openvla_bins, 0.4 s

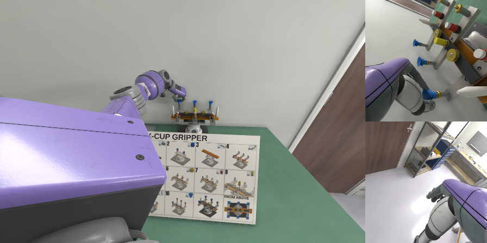R 460 216 -275, 0 85 52, 96 -15 25, 96, tips 15 -12 123, 21 106 124, 4 106 125, -13 107 122. L -23 -141 818, -9 39 92, -99 3 -11, 11, tips 16 -28 124, 16 -63 125, 7 -44 63, -10 -43 56. Base. Head 63 32. Camera 516, 0 -85 -52

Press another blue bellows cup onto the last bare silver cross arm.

128 128 128 128 128 128 255 128 128 128 128 128 128 128 128 128 128 128 128 128 128 128 128 128 128 0 128 128 128 128 128 128 128 128 128 128 128 128 128 128 128 128 128
